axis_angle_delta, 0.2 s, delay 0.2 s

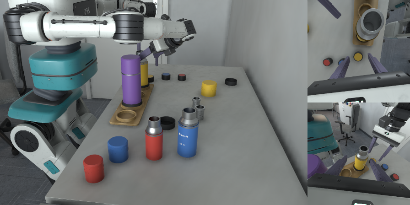R 340 159 178, -66 51 -55, 62 79 0, 92. L 315 314 99, 1 -8 -100, -97 -23 1, 73. Base. Camera 552 -970 501, -15 89 -43, 99 16 0

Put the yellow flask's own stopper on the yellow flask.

right position: 0.5 1.6 -3.2; rotation: 0.65 0.70 -0.30 3.5
left position: 0.1 1.8 -3.7; rotation: 0.86 0.08 0.51 5.0
base: 0.0 0.0 0.0
